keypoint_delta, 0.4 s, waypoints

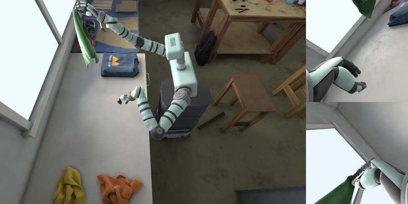R -411 502 931, -99 9 -7, -9 -100 0, 0, tips 10 36 104, 16 48 104, 0 48 106. L -161 1002 615, -14 99 0, 99 14 -4, 24, tips 13 -21 104, 17 -58 105, 4 -58 105. Base. Camera 1932, 5 85 53, 100 -6 0

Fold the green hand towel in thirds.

R501500497499499500499499500t508533479i500480490m505485491 L501500498504501500495500500t500500500 B473613499
